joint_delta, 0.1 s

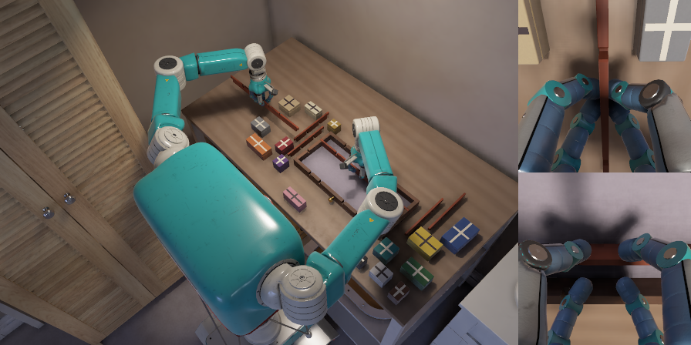R joints 78 9 -66 51 73 -87 10, 534 -7 54, 0 0 -100, 71 70 0, 33, tips 0 -23 123, 23 0 123, 0 23 124, -24 0 123. L joints 59 75 -62 88 -91 81 -110, 480 447 91, 0 0 -100, -71 -70 0, 6, tips 0 9 123, 10 0 123, 0 -10 123, -10 0 123. Torso joints 455. Base. Camera -121 -517 1261, 27 50 -82, 77 -62 -13

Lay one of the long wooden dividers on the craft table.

R500500500500500501500499t500500499i500500500m500500500r500500500 L484508500464501485457494t500487492i481500488m500520488r518500489
